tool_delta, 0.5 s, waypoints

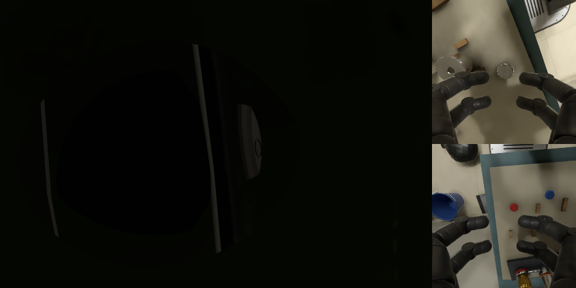R 195 198 479, 0 100 0, -97 0 -24, 35, tips 19 -26 131, 18 25 131, -18 24 130, -18 -25 131. L -90 250 355, 0 100 0, -20 0 -98, 35, tips 18 26 131, 18 -26 131, -18 -24 130, -18 25 131. Base. Camera 336, -1 41 91, 100 3 0

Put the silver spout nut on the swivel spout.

R499500500500500499501t500500500i500500500m500499500r500500500 L498502508500500500501t500501502i500499502m500497503r500502502 B500500500
